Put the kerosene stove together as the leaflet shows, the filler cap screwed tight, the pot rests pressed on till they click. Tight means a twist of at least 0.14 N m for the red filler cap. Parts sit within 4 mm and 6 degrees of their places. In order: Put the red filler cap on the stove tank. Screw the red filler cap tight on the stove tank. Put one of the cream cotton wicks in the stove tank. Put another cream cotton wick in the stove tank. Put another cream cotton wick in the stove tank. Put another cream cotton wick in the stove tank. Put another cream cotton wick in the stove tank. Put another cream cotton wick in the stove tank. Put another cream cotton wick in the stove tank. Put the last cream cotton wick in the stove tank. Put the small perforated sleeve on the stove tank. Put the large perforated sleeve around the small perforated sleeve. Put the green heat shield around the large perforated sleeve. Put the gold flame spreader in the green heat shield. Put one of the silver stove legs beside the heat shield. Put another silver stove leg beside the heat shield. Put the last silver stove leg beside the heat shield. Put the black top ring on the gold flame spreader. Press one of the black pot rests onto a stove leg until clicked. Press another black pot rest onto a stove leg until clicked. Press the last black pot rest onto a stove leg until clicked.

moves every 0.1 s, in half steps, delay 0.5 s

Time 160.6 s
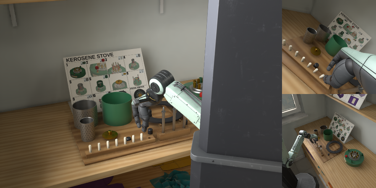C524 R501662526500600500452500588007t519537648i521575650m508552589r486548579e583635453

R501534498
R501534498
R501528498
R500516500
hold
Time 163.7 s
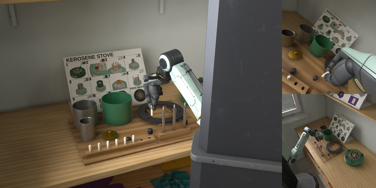C524 R513645546499600500462500592000t519543648i522566650m508553577r486550568e573635463

R554494589503516499500
R553498591503516499500
R555500592500516500500
R556502590500516500500
R556502590503516499500
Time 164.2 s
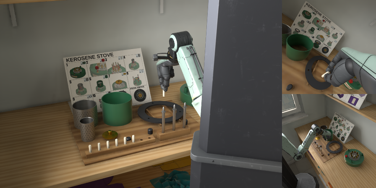C524 R527635569500600499475501597000t519543648i522566650m508554576r486552568e567632481

R555502592503516499500
R553504591503516499500
R554508589503516499500
R554512589503516499500
R554512589503516499500
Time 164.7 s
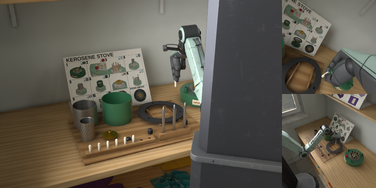C524 R543634594499600499489501599000t519543648i522566650m508554576r486552568e568627497

R554514589504514500500t503509498
R552514588504514500500
R544516577503514499500
R536520560503512499500
R520526534
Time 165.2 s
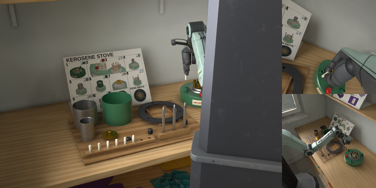C524 R558636619499600498504502600000t519543648i522566650m508554576r486552568e571618514

R505526513
R497518501
hold
hold
hold
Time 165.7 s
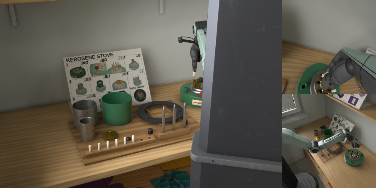C524 R572640641499600498517502599000t520543648i522566650m508554576r486552568e575607528

R499506502
R501512503
R501516503
R502520501
R500526500
